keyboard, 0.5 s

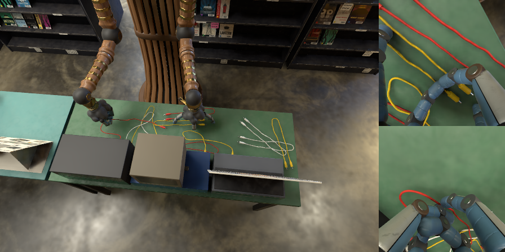R -506 1206 597, 13 99 4, 95 -14 28, 0, tips 0 17 154, 9 0 177, 0 -24 111, -10 0 176. L -4 1250 595, 1 100 0, 1 0 100, 0, tips 0 6 162, 120 1 175, 0 -8 162, -114 1 178. Base. Camera 2061, -2 91 41, 100 3 0

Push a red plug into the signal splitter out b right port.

R> thumb 0 1 -2 L> d45 index 1 0 -1
